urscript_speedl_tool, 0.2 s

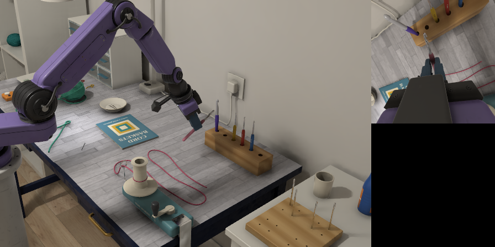R 46 682 1238, 35 90 27, 38 12 -92, 12. Camera 813, 1 48 88, 100 -2 0

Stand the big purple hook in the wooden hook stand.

speedl(in_tool([-0.130, -0.185, 0.002, -0.15, -0.54, 0.21]), a=5)
rq_move(231)
